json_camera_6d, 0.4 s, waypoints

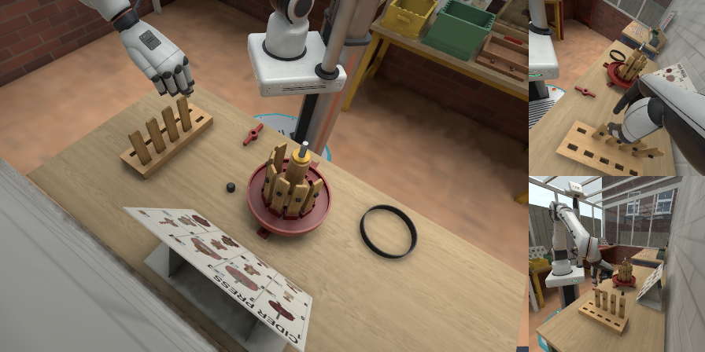R -243 -255 808, 3 43 90, 80 54 -28, 11, tips 21 43 176, 22 90 178, 9 62 105, -14 57 93, -30 56 84. Base. Camera 783, 8 -54 -84
{"arm": {"position": [-0.243, -0.255, 0.808], "rotation": [0.604, -0.726, 0.329, 0.797, 0.537, -0.278], "gripper": 0.011, "thumb": [0.021, 0.043, 0.176], "index": [0.022, 0.090, 0.178], "middle": [0.009, 0.062, 0.105], "ring": [-0.014, 0.057, 0.093], "little": [-0.030, 0.056, 0.084]}, "base": [0.000, 0.000, 0.000]}

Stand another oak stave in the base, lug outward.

{"arm": {"position": [-0.253, -0.250, 0.828], "rotation": [0.595, -0.734, 0.326, 0.803, 0.535, -0.263], "gripper": 0.011, "thumb": [0.021, 0.043, 0.176], "index": [0.021, 0.090, 0.178], "middle": [0.009, 0.062, 0.106], "ring": [-0.014, 0.058, 0.093], "little": [-0.030, 0.056, 0.084]}, "base": [0.000, 0.000, 0.000]}
